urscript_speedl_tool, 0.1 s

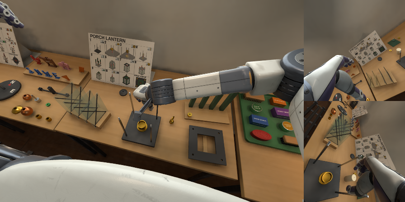R -32 499 331, 11 98 14, -74 -1 67, 35, tips 15 12 124, 15 81 125, 6 43 74, -10 40 66, -21 39 60. L -398 183 342, 0 100 0, -24 0 -97, 96, tips 15 12 123, 21 -106 124, 4 -106 125, -13 -107 122, -28 -104 102. Base. Head 14 55. Camera 1452, 0 82 57, 100 0 0

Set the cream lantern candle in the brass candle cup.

speedl(in_tool([-0.103, 0.076, 0.059, 0.12, -0.01, 0.70]), a=5) # right
rq_move(161) # right
set_thumb([0.000, 0.000, 0.000]) # right
set_index([0.000, 0.000, 0.000]) # right
set_middle([0.000, 0.000, 0.000]) # right
set_ring([0.000, 0.000, 0.000]) # right
set_little([0.000, 0.000, 0.000]) # right
speedl(in_tool([0.000, 0.000, 0.000, 0.00, 0.00, 0.00]), a=5) # left
rq_move(0) # left
set_thumb([0.000, 0.000, 0.000]) # left
set_index([0.000, 0.000, 0.000]) # left
set_middle([0.000, 0.000, 0.000]) # left
set_ring([0.000, 0.000, 0.000]) # left
set_little([0.000, 0.000, 0.000]) # left
set_base([0.000, 0.000, 0.00])
set_head([0.00, 0.00])
